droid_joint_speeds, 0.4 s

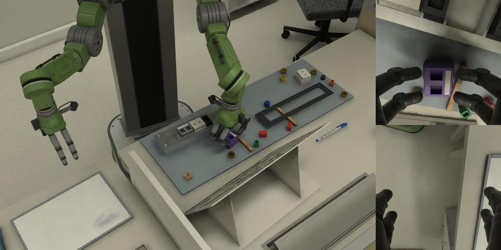R joints 35 -16 62 64 124 143 74, 407 -428 92, 0 0 -100, 97 25 0, 126, tips 18 -74 147, 18 74 147, -18 74 147, -18 -74 147. L joints -12 2 58 35 39 -117 -15, 548 98 41, 0 0 -100, -40 92 0, 42, tips 19 29 130, 18 -29 131, -18 -29 130, -18 29 130. Torso joints 687. Base. Camera 1370 -361 1129, -63 24 -74, 37 93 -2

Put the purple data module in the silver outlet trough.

[0.00, 0.00, 0.00, 0.00, 0.00, 0.00, 0.00, 0.00, 0.000, 0.000, 0.000, 0.000, 0.000, 0.000, 0.000, 0.000, 0.000, 0.000, 0.000, 0.000, 0.00, 0.01, -0.05, 0.00, -0.03, 0.05, -0.03, 0.67, 0.000, -0.001, 0.002, 0.000, 0.000, 0.000, 0.000, 0.000, 0.000, 0.000, 0.000, 0.000, 0.000, 0.000, 0.000, 0.000]
